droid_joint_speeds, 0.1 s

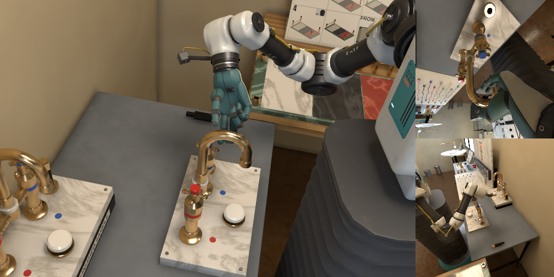R joints 10 36 127 97 -103 163, 363 -122 297, 16 98 -11, -43 -3 -90, 40, tips 15 19 124, 24 74 125, 7 74 125, -10 41 66, -21 39 60. Torso joints 449. Base. Camera 454 585 938, -7 -73 -69, -100 1 8

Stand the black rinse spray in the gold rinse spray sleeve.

[-0.13, 0.45, -0.04, 0.28, 0.30, -0.19, 0.58, 0.000, 0.000, 0.000, 0.000, 0.000, 0.000, 0.000, 0.000, 0.000, 0.000, 0.000, 0.000, 0.000, 0.000, 0.000, 0.000, 0.000, 0.000, 0.00]
